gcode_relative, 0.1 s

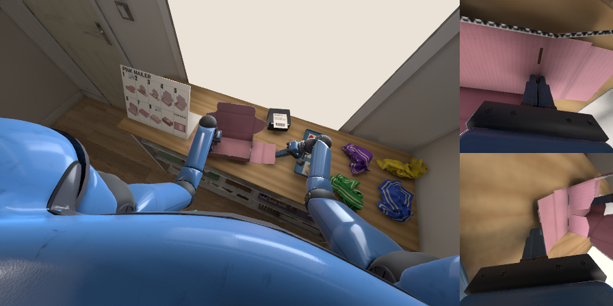R 561 -140 18, -4 68 -73, -5 73 68, 0. L 553 219 17, 19 1 -98, -3 100 0, 7. Camera 90 15 824, 45 11 -88, 24 -97 0

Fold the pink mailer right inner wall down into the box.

T1 G91 G1 X0.2 Y3.1 Z-0.3 A0.5 B-0.1 C0.0 S0.0
T2 G91 G1 X0.0 Y0.0 Z0.0 A0.0 B0.0 C0.0 S6.6
